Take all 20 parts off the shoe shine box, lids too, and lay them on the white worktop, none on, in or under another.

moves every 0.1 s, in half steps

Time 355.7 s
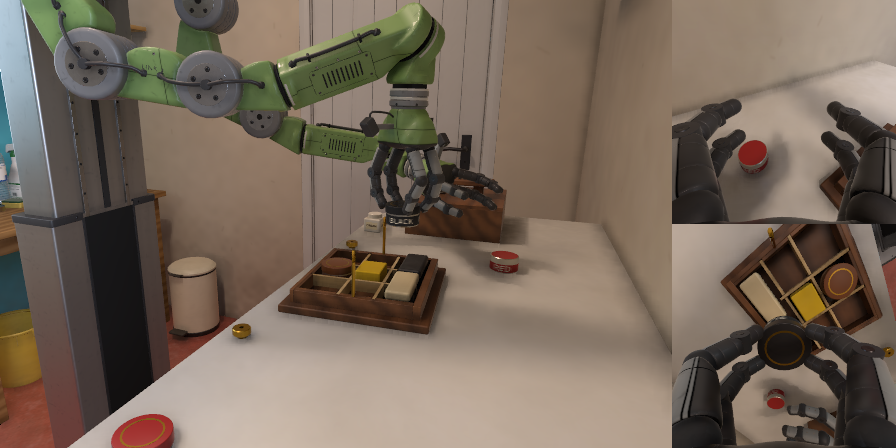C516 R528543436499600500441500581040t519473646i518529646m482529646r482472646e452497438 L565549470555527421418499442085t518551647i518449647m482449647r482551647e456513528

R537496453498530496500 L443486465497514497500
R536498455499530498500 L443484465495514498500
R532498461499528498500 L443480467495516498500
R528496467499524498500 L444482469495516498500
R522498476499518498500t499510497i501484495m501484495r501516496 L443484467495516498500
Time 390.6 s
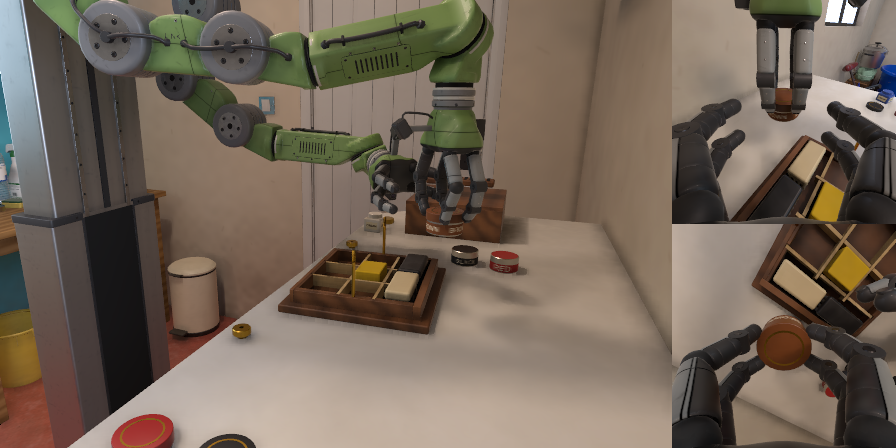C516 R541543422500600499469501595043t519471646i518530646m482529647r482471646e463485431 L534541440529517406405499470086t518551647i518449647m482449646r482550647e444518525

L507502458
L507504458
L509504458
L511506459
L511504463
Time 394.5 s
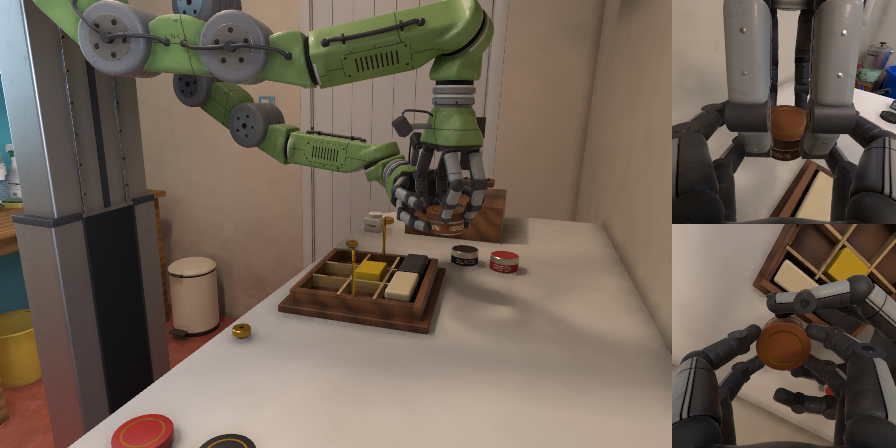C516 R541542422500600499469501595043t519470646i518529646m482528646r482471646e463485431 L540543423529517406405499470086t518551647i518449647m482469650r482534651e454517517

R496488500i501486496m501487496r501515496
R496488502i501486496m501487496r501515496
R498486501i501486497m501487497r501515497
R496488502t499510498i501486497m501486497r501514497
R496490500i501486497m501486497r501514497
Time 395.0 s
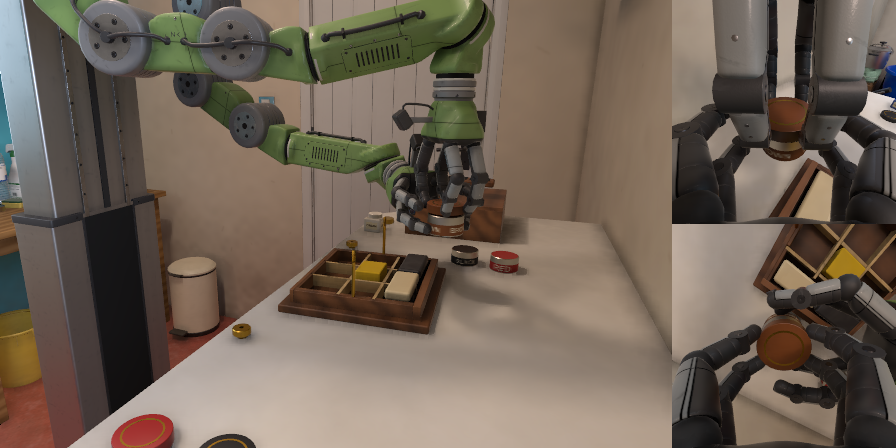C516 R541539422500600499469501595043t519471646i518530646m482529646r482471646e463484431 L540544423529517406405499470086t518551647i518449647m482469650r482534651e455517517

R496490500i501486496m501486496r501514496
R495490498i501486496m501486496r501514496
R495488498i501486496m501486496r501514496
R497490499i501486497m501486497r501514497
R498488501i501486497m501486497r501514497
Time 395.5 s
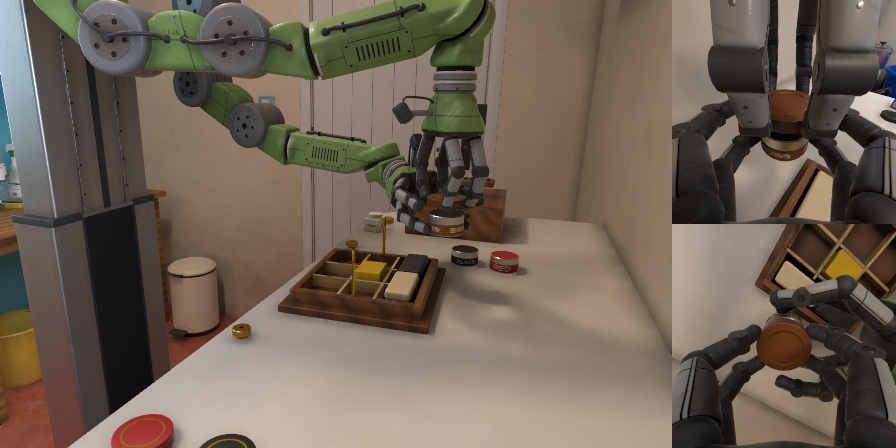C516 R541537422500600499469501595043t519471646i518530646m482529646r482471646e464483431 L540544423529517406405499470086t518551647i518449647m482469650r482534651e455517517

R496490502i501486497m501486497r501514497
R496492502t499510497i501486496m501486496r501514496
Ri501486496m501486496r501514496
Ri501486496m501486496r501514496
Ri501486497m501486497r501514497
R496494500i501486497m501486497r501514497
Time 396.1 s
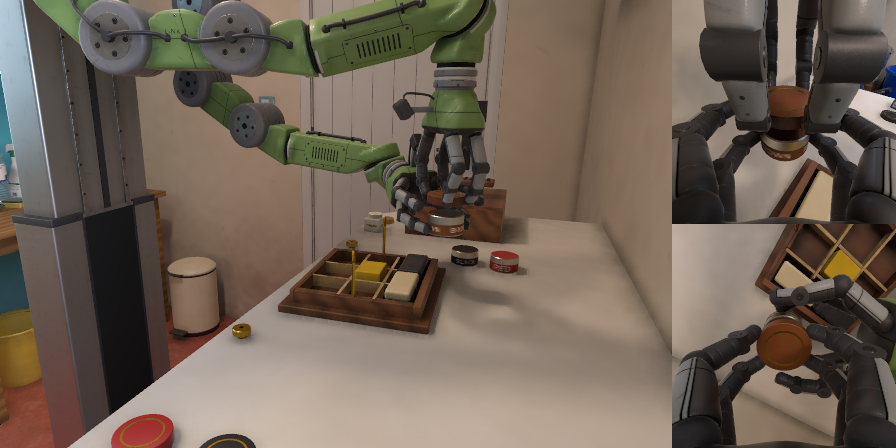C516 R541536422500600499469501595043t519471646i518530646m482529646r482472646e464482431 L540544423529517406405499470086t518551647i518449647m482469650r482534651e455517517

R497478499i501486497m501486497r501514497
R494464496i501486497m501486497r501514497 L496498502
R473464476500492500500i501485497m501486497r501514497 L493494514
R450476458500486500500i501485497m501486497r501514497 L487492527
R435492442500482500500i501485496m501485496r501514496 L481488543
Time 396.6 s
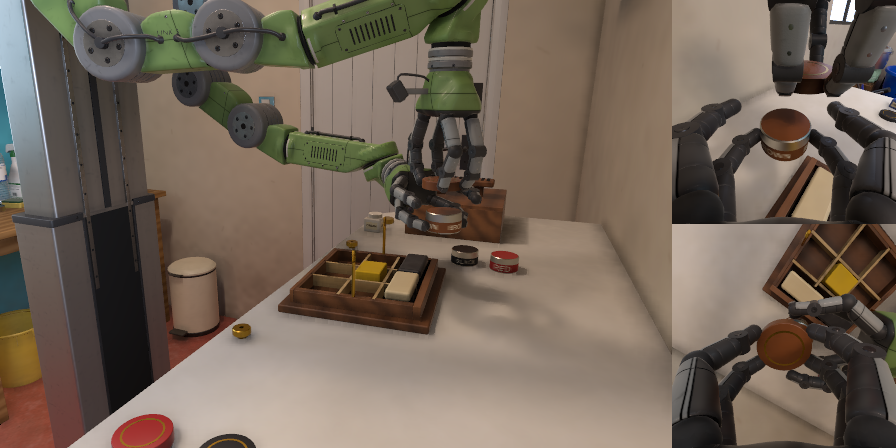C516 R536530417501600499465501594043t519471646i518530646m482529646r482472646e460482429 L539543426530517406405499470086t518551647i518449647m482469650r482534651e453517518

R430504436500480500500i501485496m501485496r501514496 L479488554
R432510435501480502500i501485496m501485496r501514496 L484492561500498500500
R434512439501480502500i501485497m501486497r501514497 L492496564500496500500
R433514443499480503500i501485497m501486497r501514497 L499500565503496501500
R432516444499480503500i501485497m501486497r501514497 L503504566505494502500
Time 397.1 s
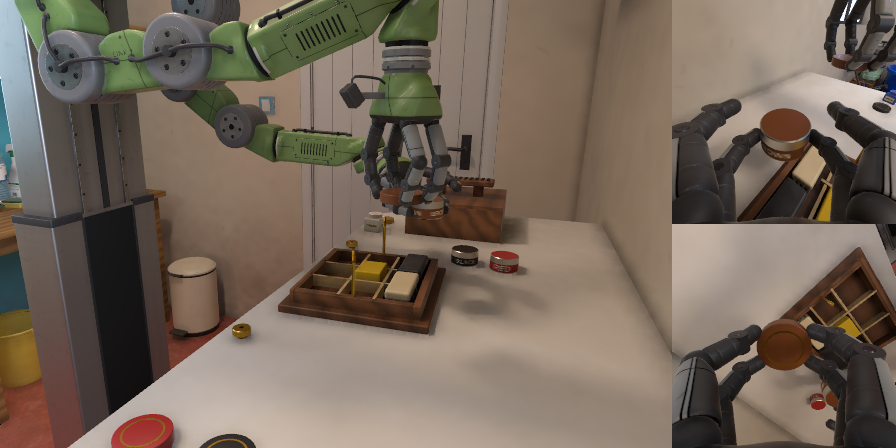C516 R519532401501600500448501586043t519471646i518530646m482529646r482472646e446488422 L536542442532519407405499468086t518551647i518449647m482469650r482533651e444518525

R430518445499480503500i501485496m501485496r501514496 L505504565503494501500
R430522445500478500500i501485496m501485496r501514496 L504504563503494501500
R429526449500478500500i501485496m501486496r501514496 L502504564504494500500
R428530456499480503500i501486497m501486497r501514497 L502504564505494502500
R429534464499480503500i501486497m501486497r501514497 L504504563505494502500
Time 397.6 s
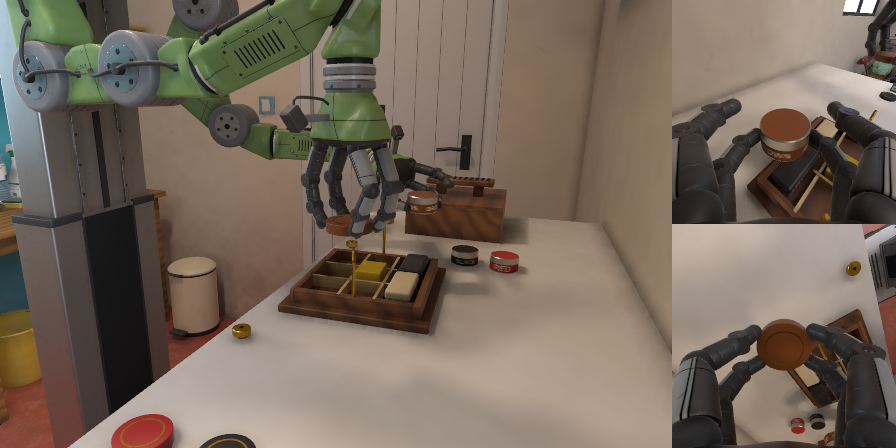C516 R501538387501600500433501574043t519471646i518530646m482529646r482472646e432494419 L538544459537523410407499462086t518551647i518449647m482469650r482533651e440518529

R431540468501478502500i501486497m501486497r501514497 L504502563503494501500
R427540469500478500500i501485496m501486496r501514496 L503502566503492501500
R422540469498480501500 L503502566505492502500
R422538467498480501500 L507510560505492502500
R424538466501480502500i501486497m501486497r501514497 L514524555505492502500
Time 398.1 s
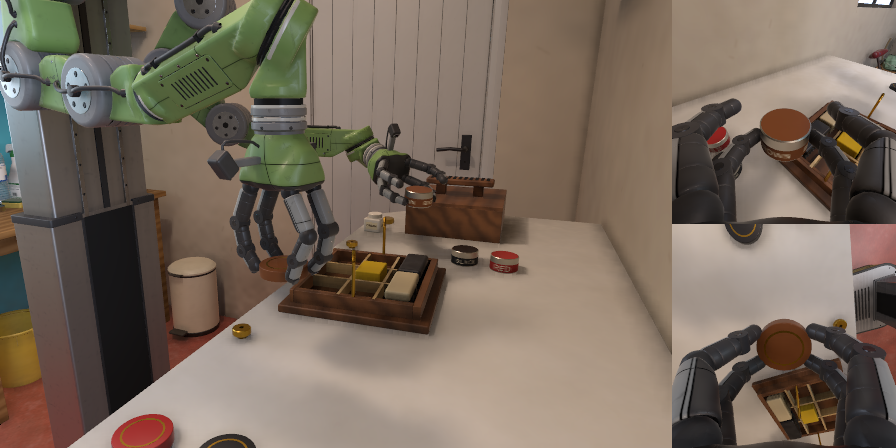C516 R481549378502600500420502559043t519471646i518530646m482529646r482472646e418501421 L539545476542527413410499456086t518551647i518449647m482469650r482533651e437517531

R424540468501480502500 L519538546508492503500
R428540471498478501500 L522546538510490504500
R427540474498478501500 L522550532510488504500
R427544474499480503500 L519552525509488505500
R440556479501484502500 L512556519507490506500
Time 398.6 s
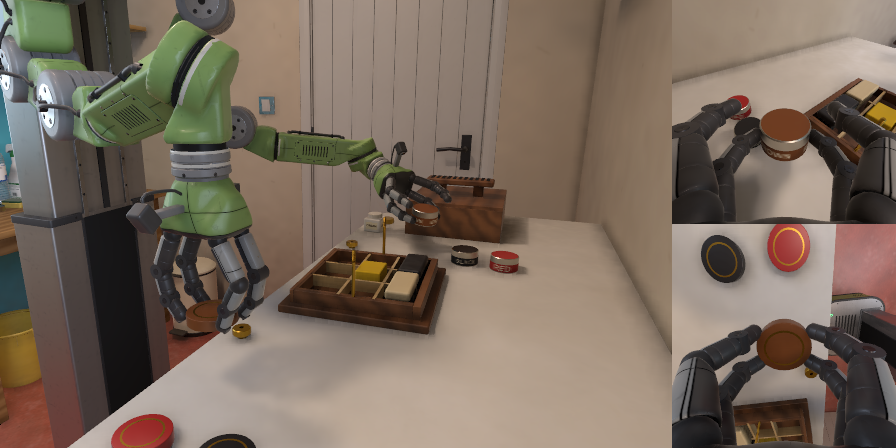C516 R462560370501600500410501543043t519471646i518530646m482529647r482472647e407506423 L545558486548535420414499448086t518551647i518449647m482469650r482533651e440519532

R457568485500488500500 L506558515505494502500e516500502
R477570490e491536504 L502554510e509494501
R491562495 L500544506
R499546498 L499536503
R500530500 L500524500
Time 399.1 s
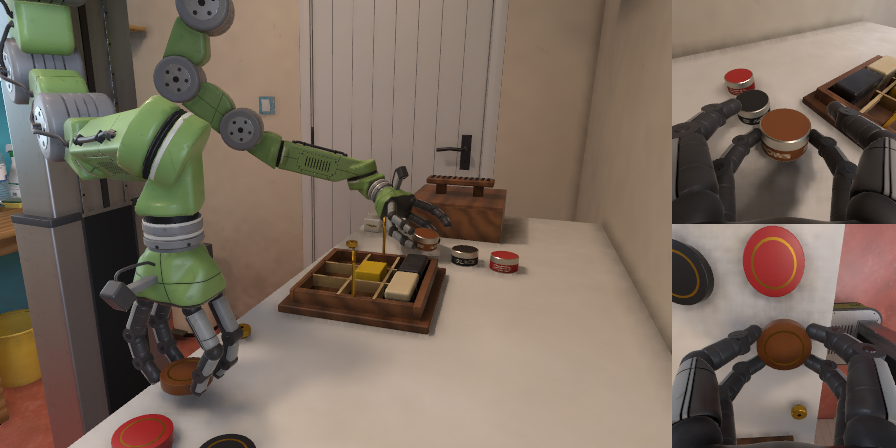C516 R456577367501600500407500538043t519471646i518530646m482529647r482472647e404513424 L547571488550537421416499446086t518551647i518449647m482469650r482533651e444520532

R499514503 L498514501
hold
R496498502
hold
R498500501
